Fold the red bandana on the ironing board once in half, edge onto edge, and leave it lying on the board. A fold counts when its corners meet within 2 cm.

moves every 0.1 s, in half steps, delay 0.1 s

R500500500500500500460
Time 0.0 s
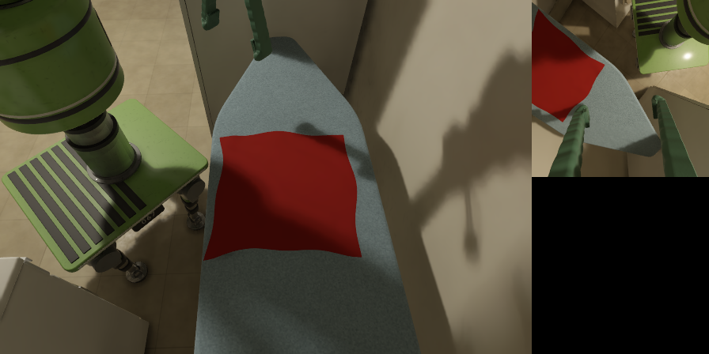C557 R484602406500600500427500568140e416452418

R499502480500508500460
R495506448500522500460
R494510426500532500500
R494510420500534500500
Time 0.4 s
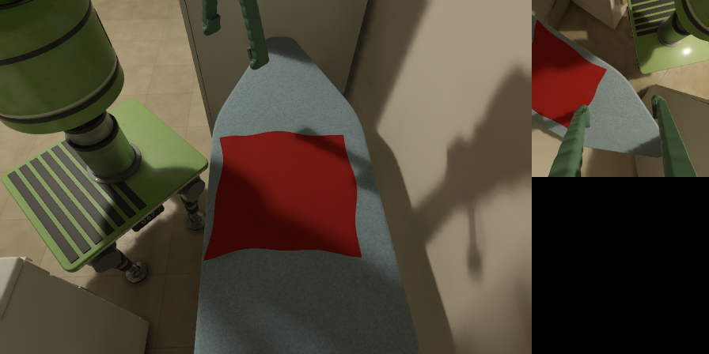C557 R483604396500600501437499578133e417453413

R496510420498534500460
R496512420498534500460
R494512418498534500460
R494512418498534500460
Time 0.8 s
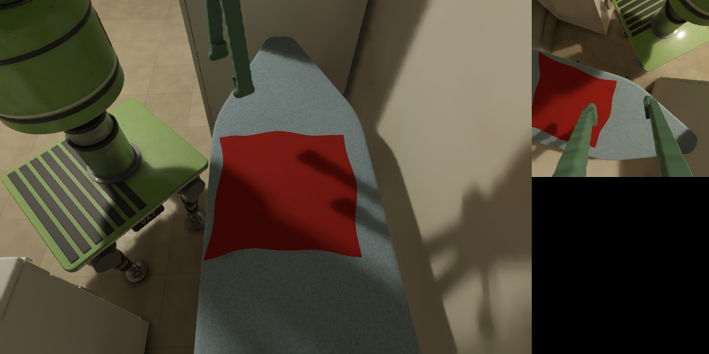C557 R482606381500600501457499590102e418455407

R494514420498534500460
R496514420496534500466
R496516420496536500500
R496516420498536500500
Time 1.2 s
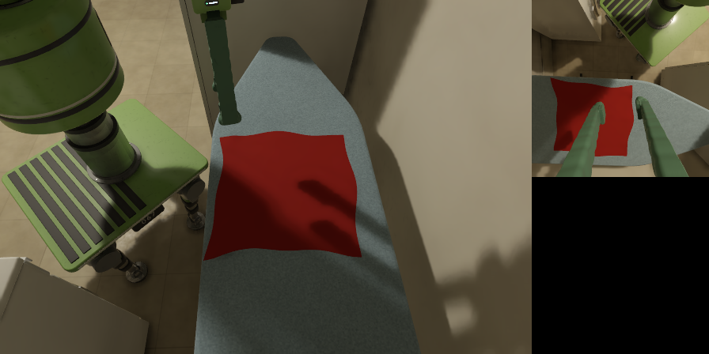C557 R480609361500600501485499599062e420460395

R496516420498534500500
R494516420498534500500
R494518420498534500500
R494520420498534500500
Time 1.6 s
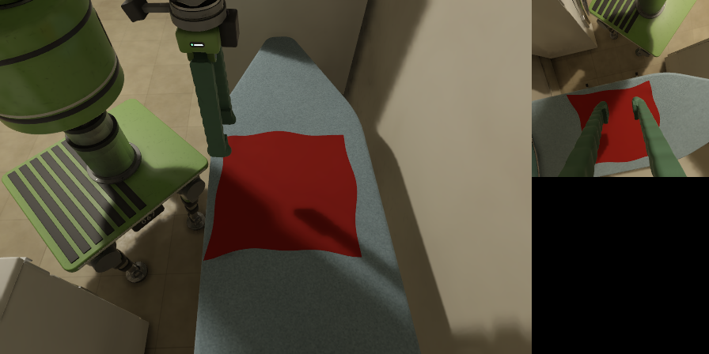C557 R479612346500600501508499600055e421464387

R496520420498534500500
R496520420498534498500
R496522422498534498500
R494524422496534500500
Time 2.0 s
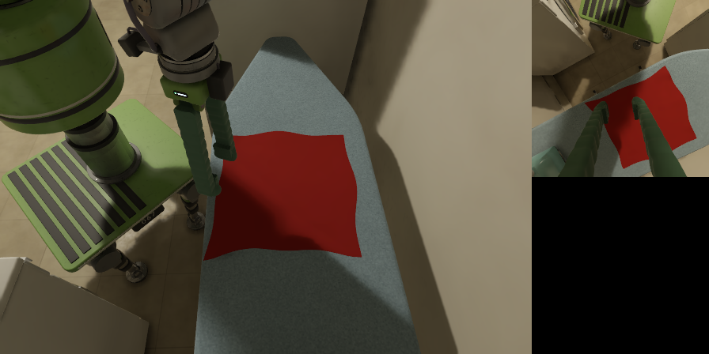C557 R478617328500600501534499594055e422472377

R494524422496534500500
R494524422498534500500
R496526426498534500500
R496526432498532500500
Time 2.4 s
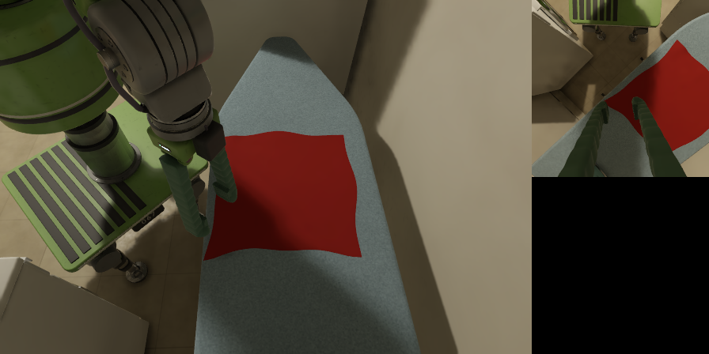C557 R477623309499600501560500580055e423484365

R497518452498522498500
hold
R500500496
R502500502498500500500
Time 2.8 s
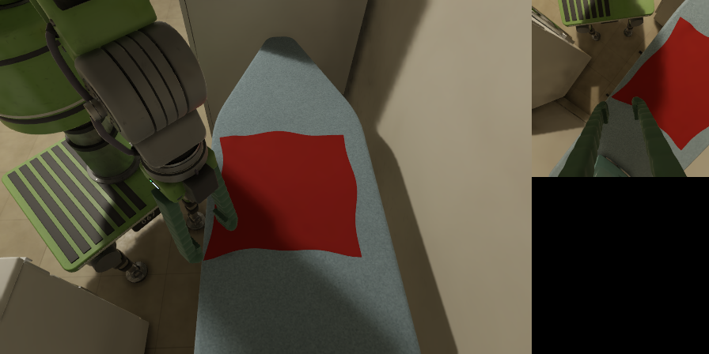C557 R476625303500600501567499574055e422488361

R500500500
hold
R498518504
R496548508
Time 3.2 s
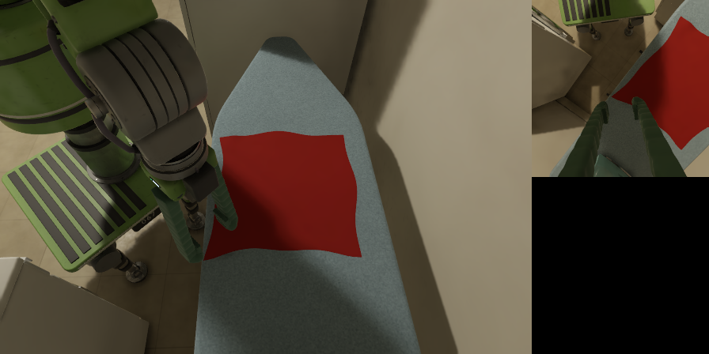C557 R476626303500600500568500574055e423489361

R497568510
R498570508500502500500
R498562504
R500552502
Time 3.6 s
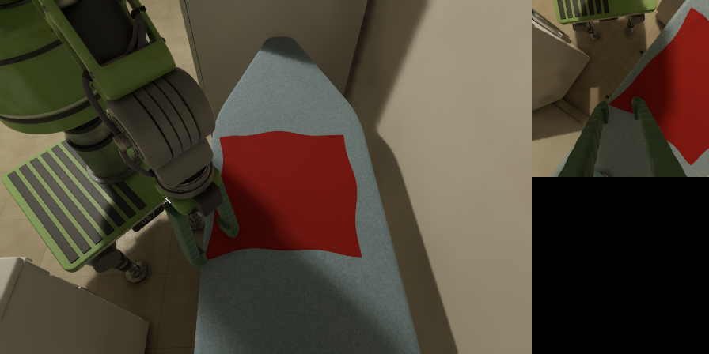C557 R476641305500600501568500573055e426496359

R500538500
R500526500498500498460
R500518502498500500460
R504518506500500502460
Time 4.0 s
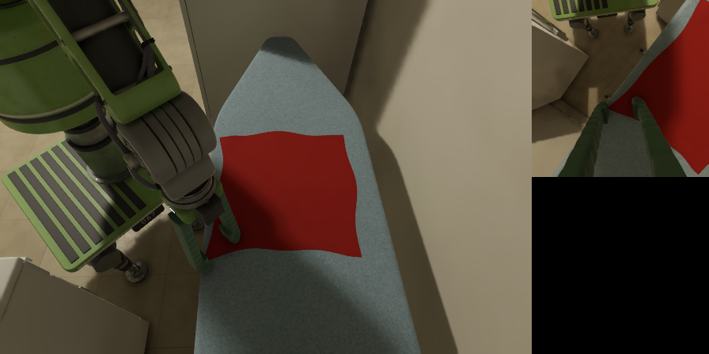C557 R476645305501600500568499573054e426499357

R506518508
R507518510498500502490
R507518510496500502490
R506518508498500502490
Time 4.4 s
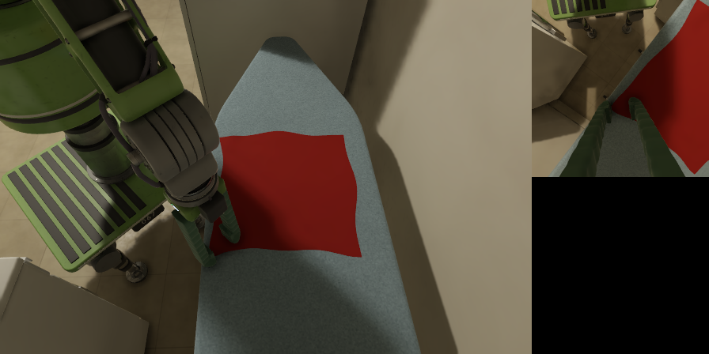C557 R477645306501600501568498574040e427499358

R509518512498500504490
R509518514498500504490
R507518512498500502490
R502518506498502502490
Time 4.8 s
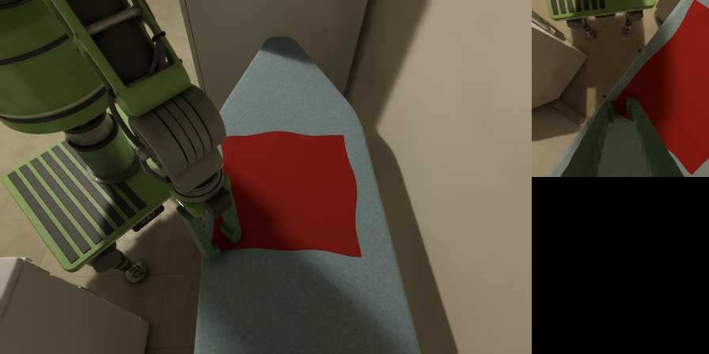C557 R479645308501600501568499574024e428498359

R500518502498502502490
R498518500498500502490
R496518498498500504492
R494518496498500504494
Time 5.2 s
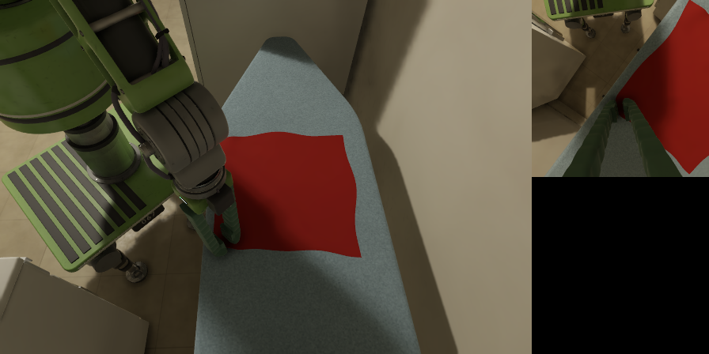C557 R479645308501600500568499573011e428498359

hold
hold
R494500506498490502500
R499470518498476502500
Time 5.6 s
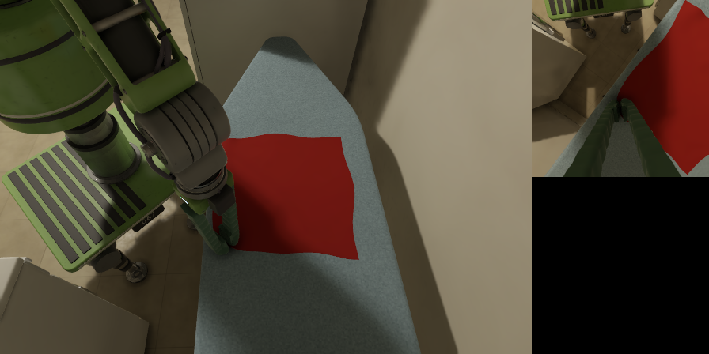C557 R479645309501600500566499575002e428498360

R506438532500462502500
R506420544500452502500
R505424554500448502500
R505430562500448500495
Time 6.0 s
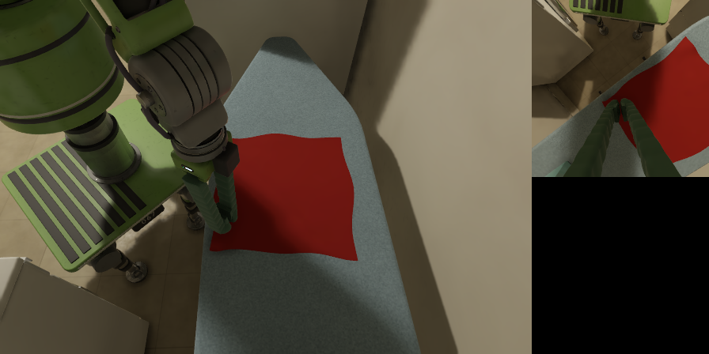C557 R480630318500600499538501593002e426485368

R502440572502448500500
R498454580502448502500
R499474584502448502500
R495492588502450502500
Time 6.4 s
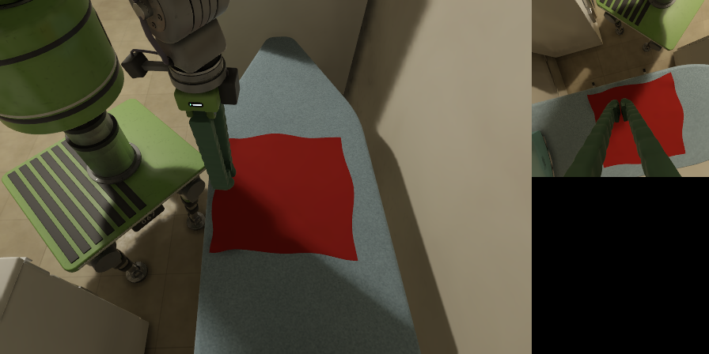C557 R480620335501600499499501600000e424472379

R493502564502464502500
R498502528502484502500
hold
hold
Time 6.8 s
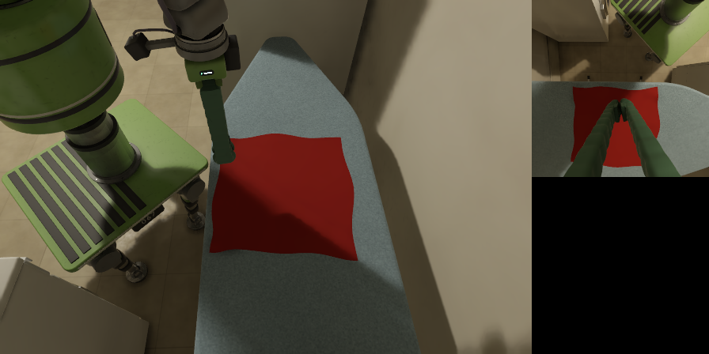C557 R480620343500600499482500598000e424469384

hold
R498502470500522500540
R497504438500544500540
R496508424500554500540
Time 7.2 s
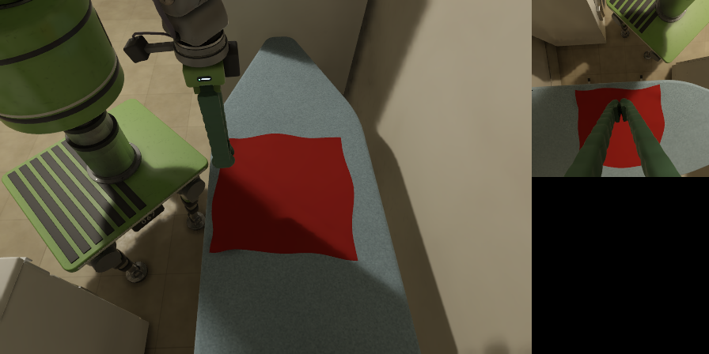C557 R479620339500600500493500600000e424470382

R496510424500556498540
R496518426500556498540
R494524428498554500540
R494536434498554500536
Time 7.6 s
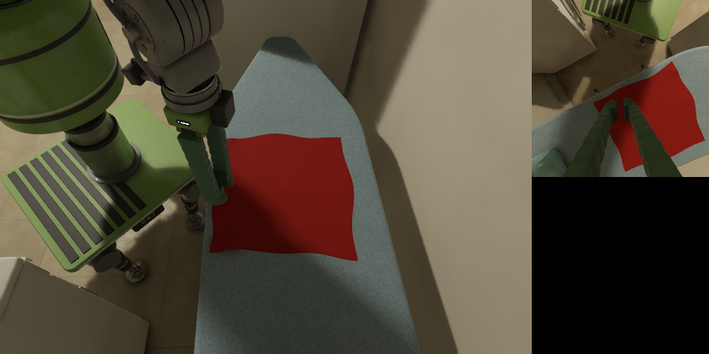C557 R478624321500600501539499592021e424480370

R497544442498552500500
R497556452498544500500
R498564462498532498500
R499562478498516498500
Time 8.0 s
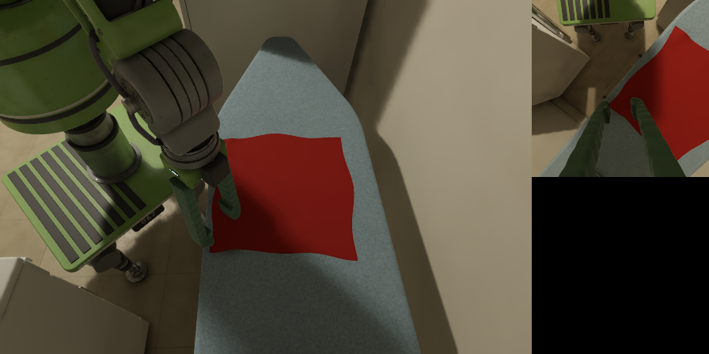C557 R478636310500600501567499574048e426491362

R499552490
R500538494
R500526498498500500460
R502512502498500500460
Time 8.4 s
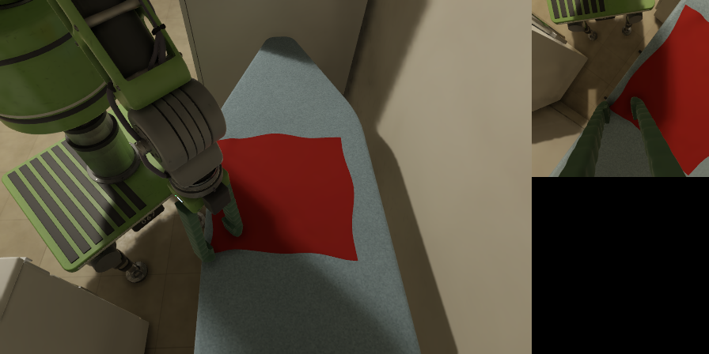C557 R477644308500600501569500573048e427497360

R506504508498500500460
R507502510
R507502510
R506502508502498500490
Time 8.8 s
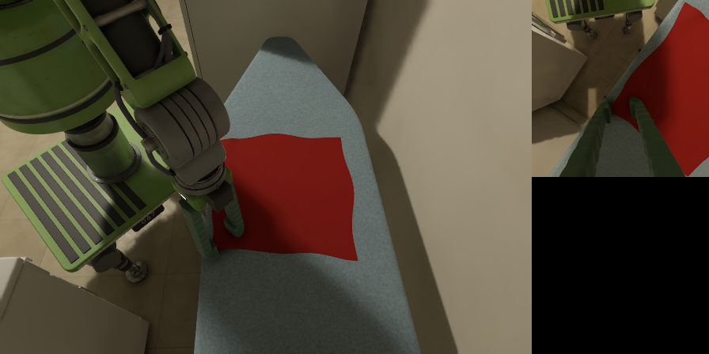C557 R479645310500600500569500573036e429497361

R506504508500498500490
R506504506500500500490
R506502508500500500490
R502502504500500500495
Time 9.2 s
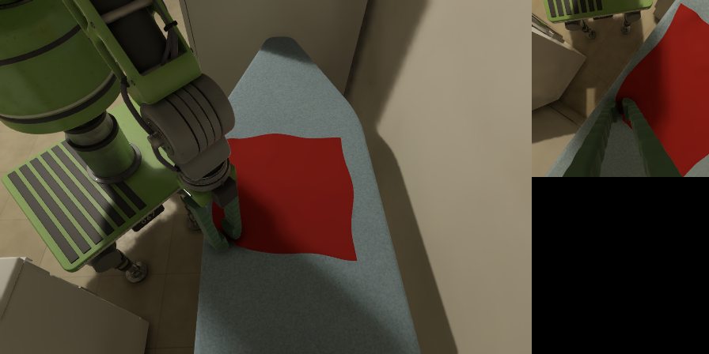C557 R480645311500600500569500573007e429497361

hold
R500502500
hold
hold
hold
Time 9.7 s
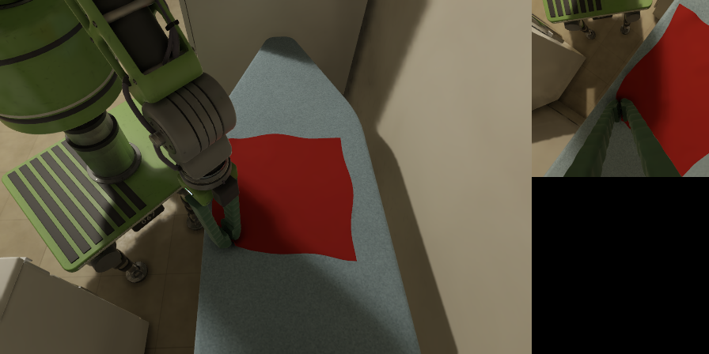C557 R480645311500600500568500573001e429497361

hold
R503474510500484500500
R505444522500468500500
R506424532500458500500
R504424540500452502500
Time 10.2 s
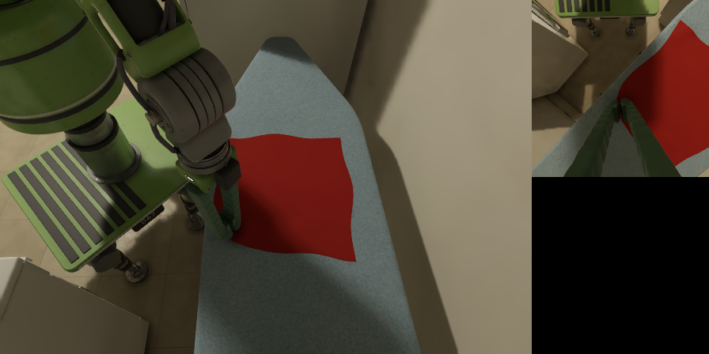C557 R481635316501600500552500585001e428489366

R503428548500448502500
R499434558502446502500
R496446568502446502500
R494460574502448502500
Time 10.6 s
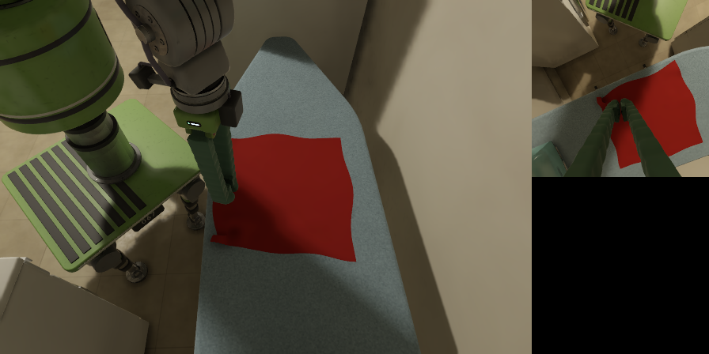C557 R481622326501600499520501598001e425478373

R490480579502450502500
R486498575502454502500
R491504547502470500500
R497502516
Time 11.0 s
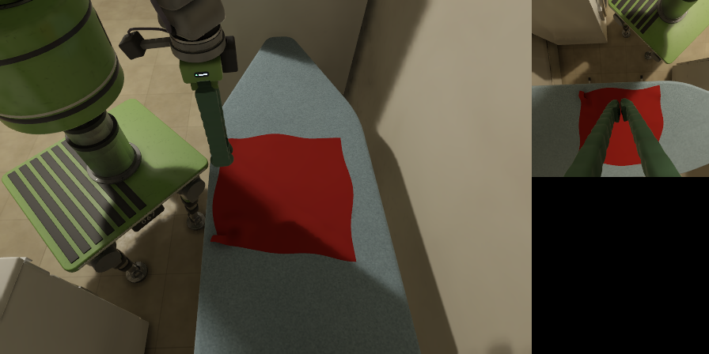C557 R479619342500600499484501599001e423469383

hold
hold
R500502470500524502540
R499504438500546500540
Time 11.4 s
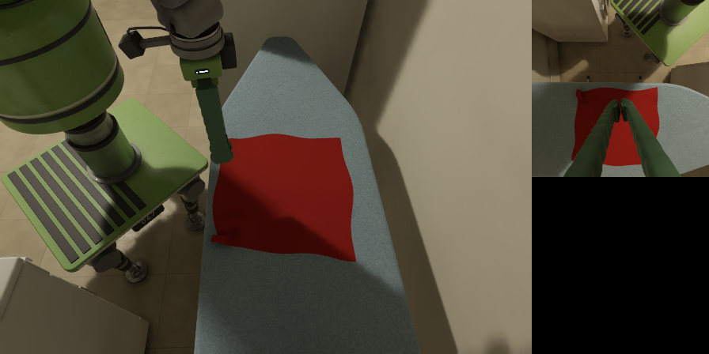C557 R479619341500600500489500599001e423469382

R498510424500554500540
R496514426500556500540
R498520430500556500540
R498530434498556500540
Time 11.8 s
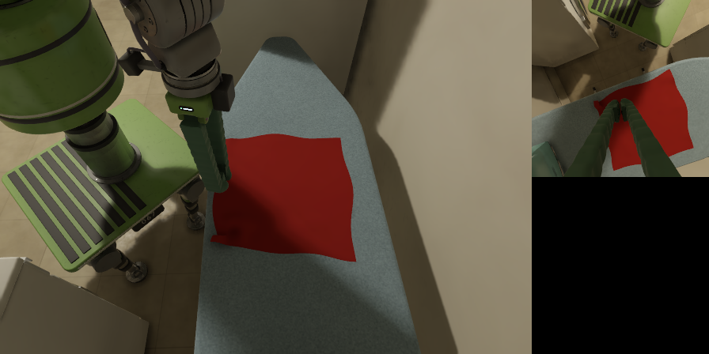C557 R478621327500600501525500597001e423475375

R499542438498556500540
R499550446498552498540
R500558458498544498537
R498564468498532498500
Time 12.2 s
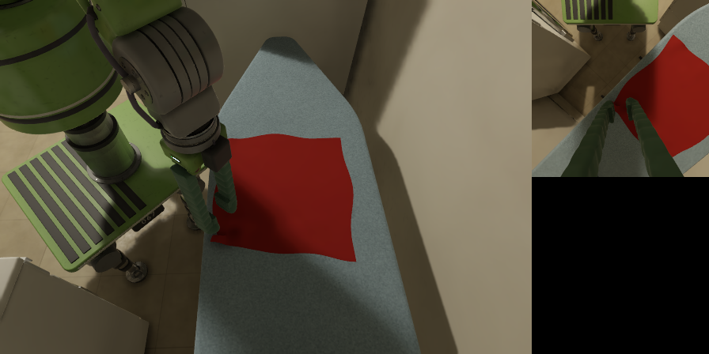C557 R478632313500600501564499577036e426488364

R499562480498516500500
R499554490
R500540496498500498500
R502526500498500498460
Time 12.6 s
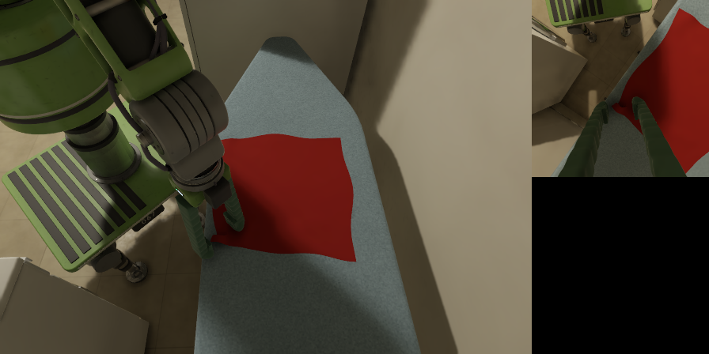C557 R478644310500600501570500572055e428497360

R504510502498500498460
R506504506498500500490
R506504508500500500490
R506504508500500500490
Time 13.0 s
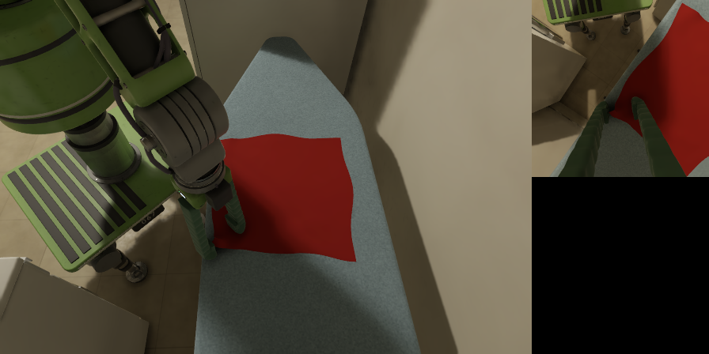C557 R478645310500600500570500572049e428497360

R506504506500500500490
R504504506498500502490
R506504508498500502490
R507504510500500502490
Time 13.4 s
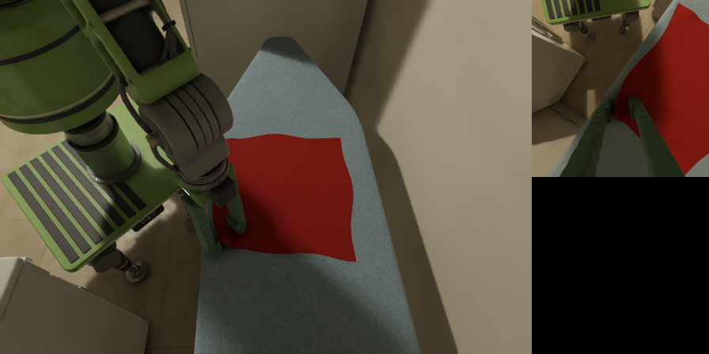C557 R480645312500600500570500571034e429497362

R502504506500500500490
R498504502500500500490
R498504500500500500490
R498504500500500502490
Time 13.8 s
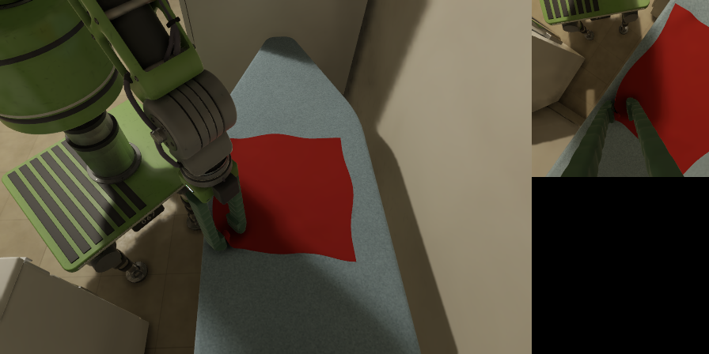C557 R481645312501600500570500571028e429497362

hold
R498504500500500502490
R498504500500500500491
R498504500500500500491
